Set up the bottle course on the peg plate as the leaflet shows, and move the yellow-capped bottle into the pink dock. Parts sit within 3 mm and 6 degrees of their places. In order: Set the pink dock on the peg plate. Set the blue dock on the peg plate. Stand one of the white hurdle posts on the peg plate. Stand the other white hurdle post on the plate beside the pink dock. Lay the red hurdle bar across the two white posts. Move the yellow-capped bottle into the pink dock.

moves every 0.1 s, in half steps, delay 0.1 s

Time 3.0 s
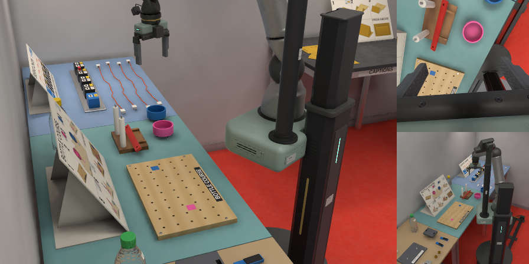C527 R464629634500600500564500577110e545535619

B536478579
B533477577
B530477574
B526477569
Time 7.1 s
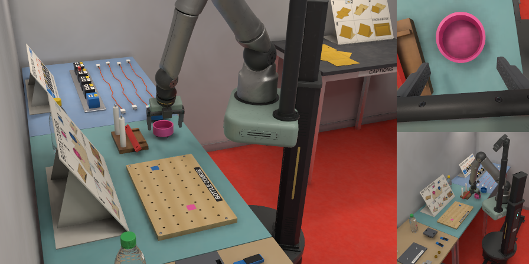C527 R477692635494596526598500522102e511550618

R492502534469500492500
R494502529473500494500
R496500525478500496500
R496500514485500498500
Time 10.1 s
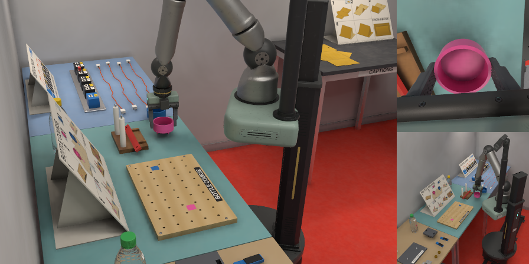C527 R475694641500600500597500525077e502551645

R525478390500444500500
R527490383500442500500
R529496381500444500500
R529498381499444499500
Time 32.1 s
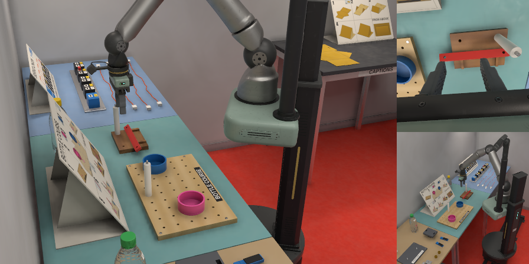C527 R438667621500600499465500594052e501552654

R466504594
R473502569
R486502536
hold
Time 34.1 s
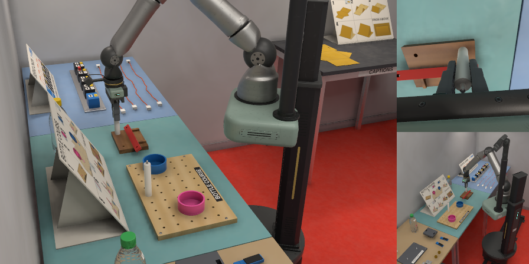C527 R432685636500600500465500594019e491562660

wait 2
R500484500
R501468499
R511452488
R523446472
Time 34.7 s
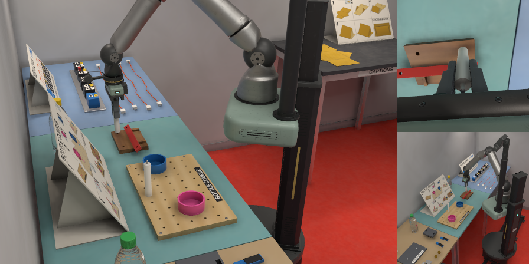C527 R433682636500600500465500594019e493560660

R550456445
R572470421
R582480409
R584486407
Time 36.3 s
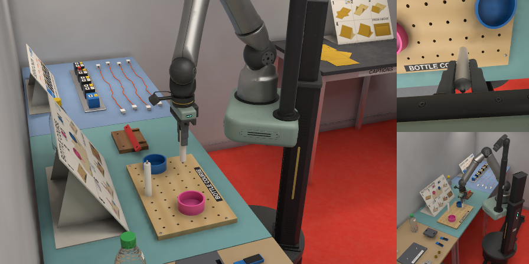C527 R500673562500600500465500594019e518546616

R546538449
R520544477
R504530496
hold
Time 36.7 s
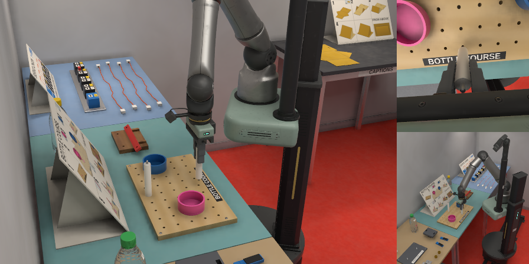C527 R509681552500600500465500594019e517551607

hold
hold
R499506501
R499514501
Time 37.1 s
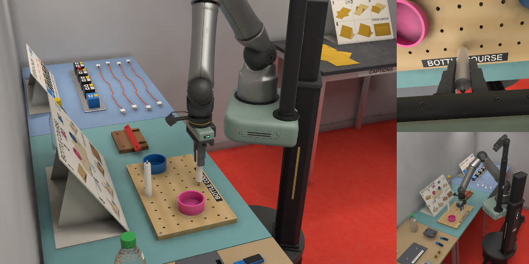C527 R509682553500600500465500594019e517551607

R499522499
R499522499
R500514500
hold
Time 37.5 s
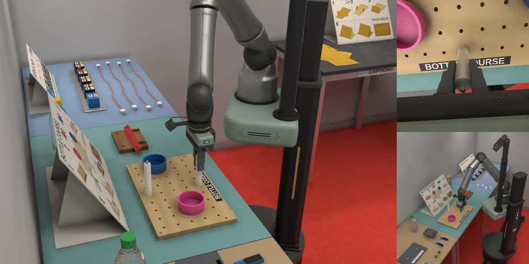C527 R508685552500600500465500594019e516553604

hold
R500504500500500500533
hold
hold
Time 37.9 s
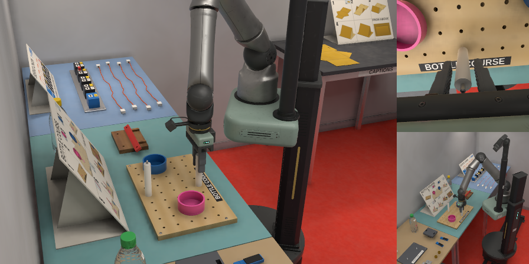C527 R508686552500600500465500594052e516553604

hold
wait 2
R500470500e503486521
R499438501e513470542
R494416505e525460553
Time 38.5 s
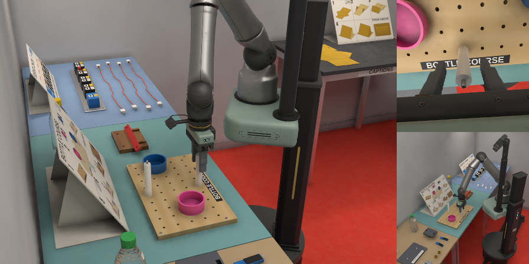C527 R508679553500600500465500594052e517550609

R487414512503504500500e529460554
R457444538511528504500
R425484566520552504483
R410504579525562502500
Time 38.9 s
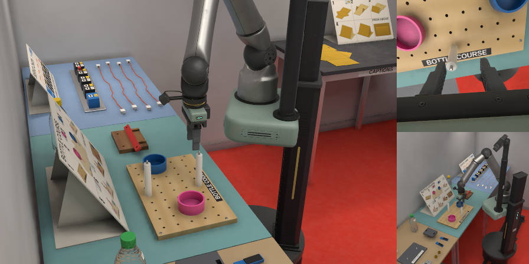C527 R499667561499600507485493599050e521545616

R410508585526564499500
R410512585524564497500
R411518584523560496500
R416528580522558494500
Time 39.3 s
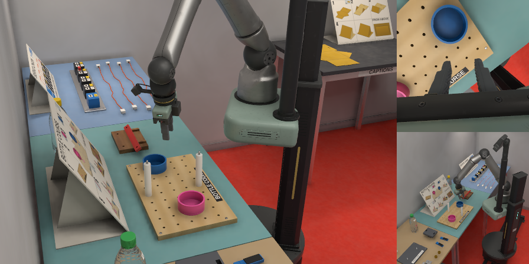C527 R479670579509597524531474592035e512550617

R420538579522560491500
R423550573521564487500
R428556569519568483500e410580510
R432562565517566483500e410590518
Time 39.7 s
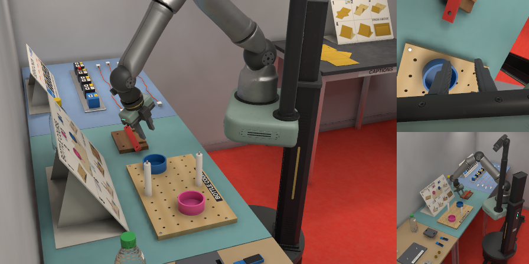C527 R462680595532590529566457562035e495564617

R437564558514560482500
R451552544508546485500
R464538532505532490500
R481520517503518495500
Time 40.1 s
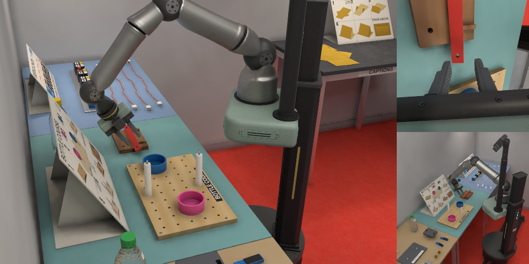C527 R451691605551583521577445531035e481581621

hold
hold
hold
R507510502
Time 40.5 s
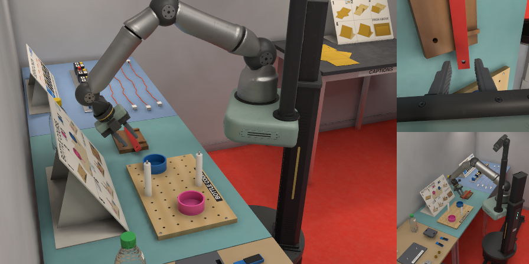C527 R450692606553583520578444529035e480583622

R514518504
R515522505499500501500
R514522507
R515522505
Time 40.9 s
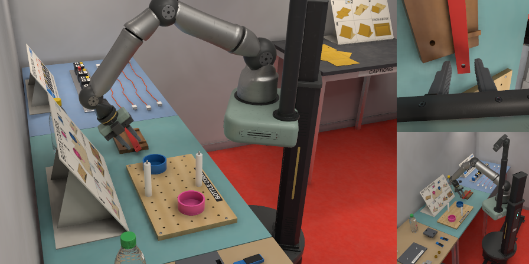C527 R453697607552583519578444529035e480583622

R515520505501498501500
R508512503
R501504501
hold
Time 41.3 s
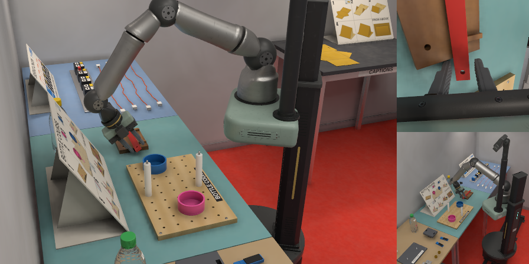C527 R455700608551583520578445530035e480583621

R500500500500500500465
hold
hold
hold
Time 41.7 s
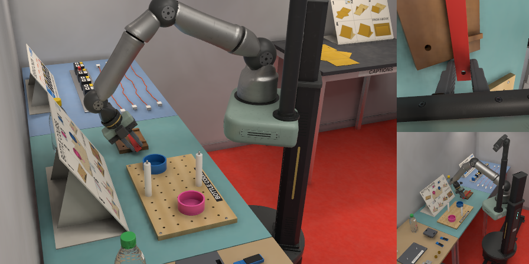C527 R455700608551583520578445530021e480583621

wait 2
R501482499
R504460496499498501500
R518440481497486505500
R533432465495470510500
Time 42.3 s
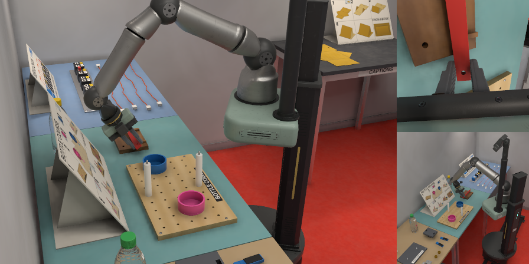C527 R456694607550584520578446531021e484576621

R547434450492454515500
R555442441489444518500
R559450434486440515500
R562452432485440513500e571438493
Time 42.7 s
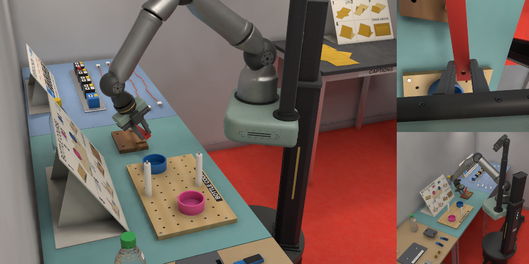C527 R467680595531591528566458562021e500560616

R563456429482440513500e567444500
R564460427481440512500
R567466425480442507500
R569470423478444506500
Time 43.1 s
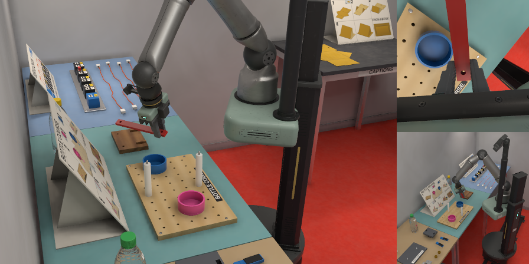C527 R481671580509596525534474590021e514549617

R572476421479442503500
R573480420479442500500
R573482420477442499500
R571486424478444496500
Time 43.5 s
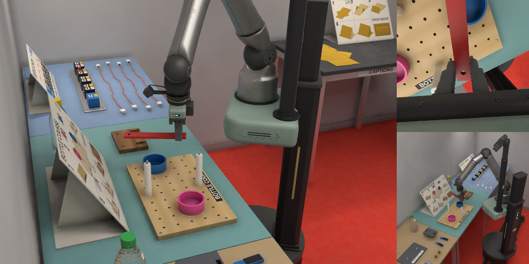C527 R497666562499599510491490599021e522544617

R554508444486460496500
R532528467492478497500
R514522485
R503506497497498500500
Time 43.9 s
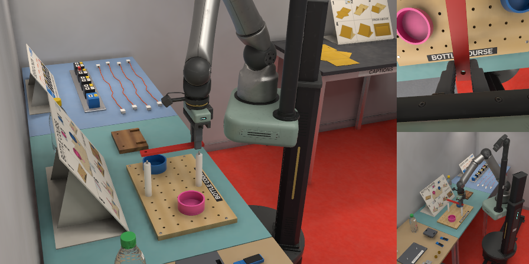C527 R507668552500600501466499594021e521545614

hold
hold
R499506501
R497510500
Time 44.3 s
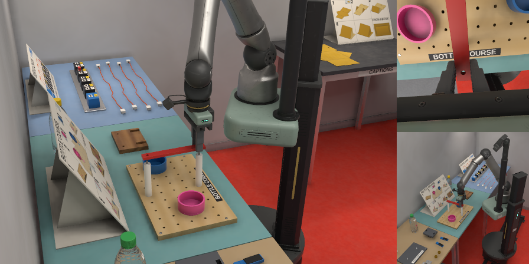C527 R507669552500600500465500594021e521546614

R497514500
R500516500
R500518500
R500516500
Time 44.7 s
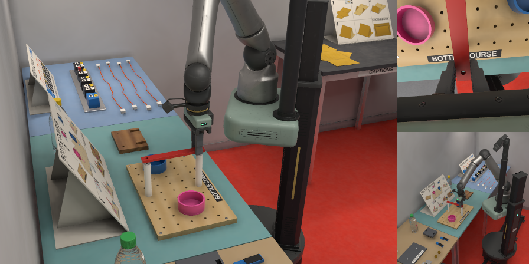C527 R507672552500600500465500594021e519547612

R500510500
hold
hold
R501502501500500500531
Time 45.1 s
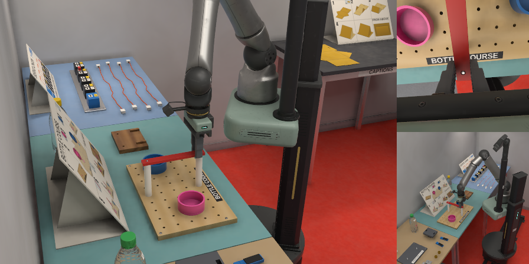C527 R507674552500600500465500594021e519548611

hold
R500500500501500499500
hold
hold
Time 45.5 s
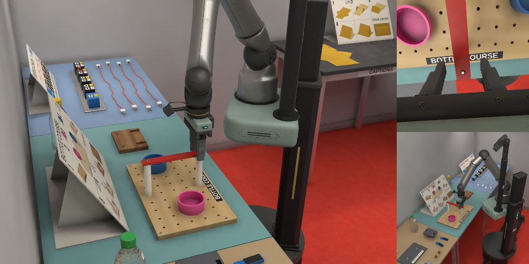C527 R507674552500600500465500594052e519548611

hold
R500484500
R497466503
R482450516
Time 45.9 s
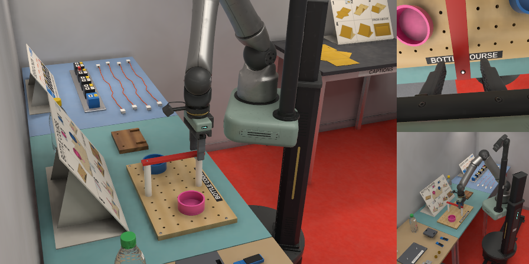C527 R507671552500600500465500594052e520546613

R463444530
R439452551
R419468566500500500514
R408478571
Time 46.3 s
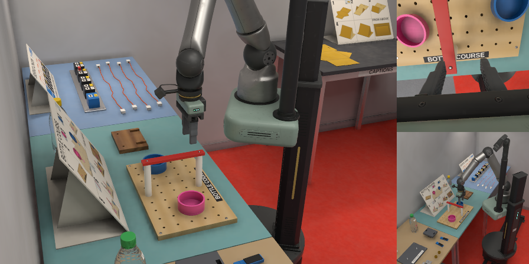C527 R496661560500600500465500594053e522542624

R405482571
R402486568e472506541
R400488565
R396488560
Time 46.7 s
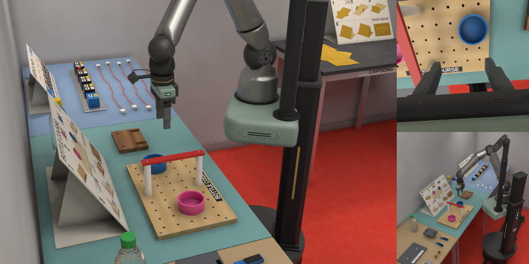C527 R475657576500600500465500594066e517542633

R396488557
R393490554
R395492553
R393492551
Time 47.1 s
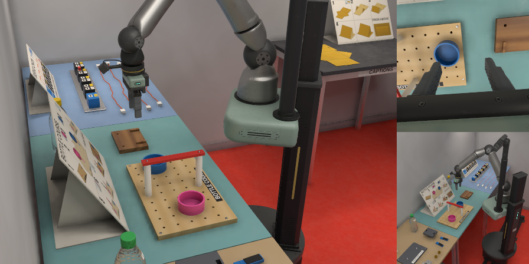C527 R452654588500600500465500594066e507547639

R391490551
R392490550
R391492548
R389492547
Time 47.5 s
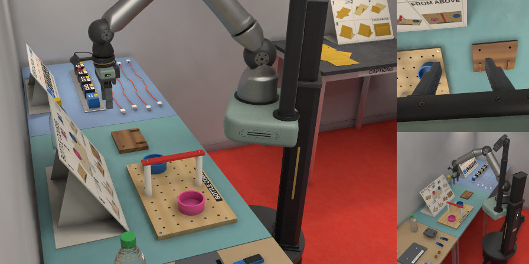C527 R428652599500600500465500594066e496556642

R387492541e437566510
R386492531
R388494519
R407494497
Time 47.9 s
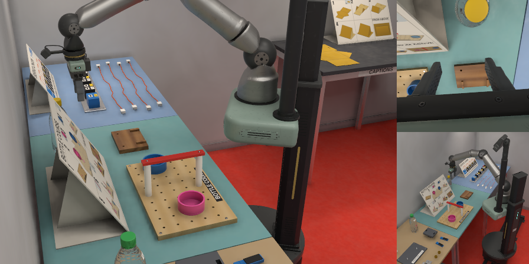C527 R403650607500600500465500594066e482573642

R430496484
R464498486
R489500494
hold
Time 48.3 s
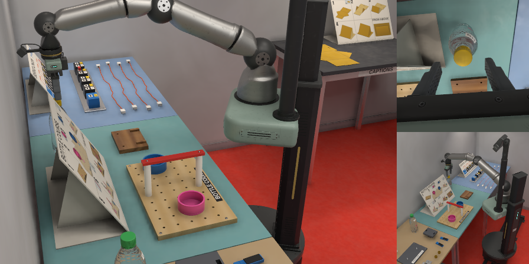C527 R391650605500600500465500594066e476585636

hold
hold
hold
R497516500
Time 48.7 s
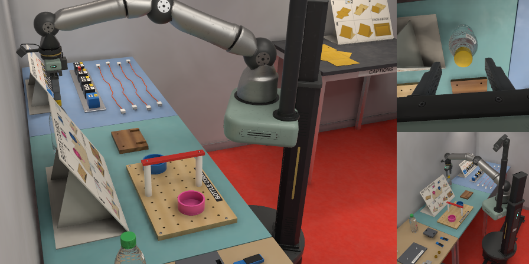C527 R391650605500600500465500594066e476585636

R494532500
R496536498
R500528500
R500516500
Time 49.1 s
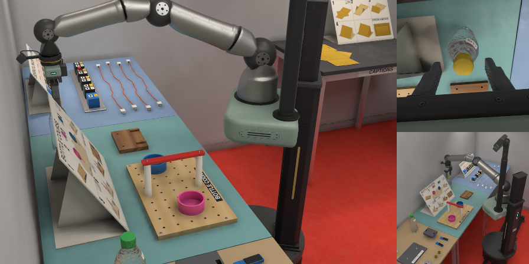C527 R390656605500600500465500594066e475587636

hold
hold
R500500500500500500460
R500500500500500500460
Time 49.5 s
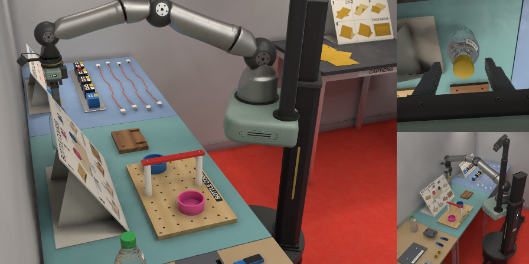C527 R390657605500600500465500594049e474587636

R500500500500500500460
R501500501500500500490
R500500500500500500490
R500500500500500500490
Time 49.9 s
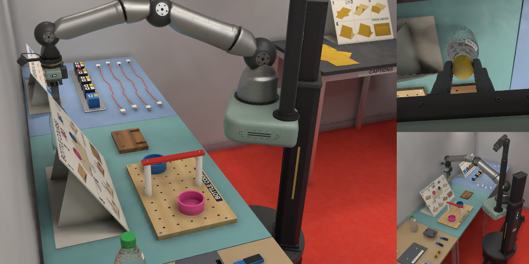C527 R390657605500600500465500594030e474587636

hold
hold
hold
hold
